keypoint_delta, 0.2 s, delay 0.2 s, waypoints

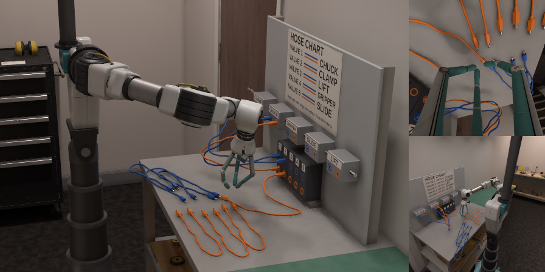R 111 955 2122, -13 96 25, -85 -24 48, 14, tips 0 -7 200, 23 14 199, -5 4 200. Base. Camera 1025, 0 34 94, 100 -1 0

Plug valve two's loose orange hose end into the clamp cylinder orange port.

R504514503486499500490501488t500500500i500500500m501499500 B500500500
